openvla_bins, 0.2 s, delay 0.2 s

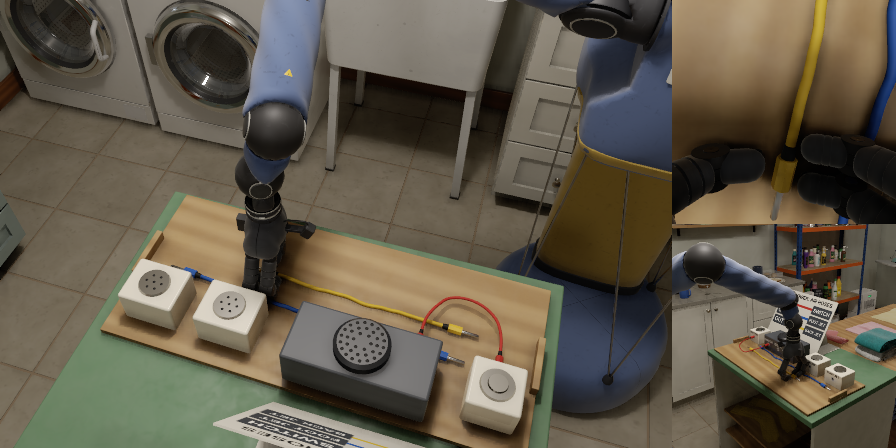R -120 93 1212, -1 64 77, -22 75 -63, 24, tips 0 -25 157, 15 21 158, -15 21 158. Base. Camera 1858, 1 -64 -77

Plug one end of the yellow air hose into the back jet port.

130 129 128 128 128 128 22 128 131 128 128 125 128 128 125 128 128 128 128
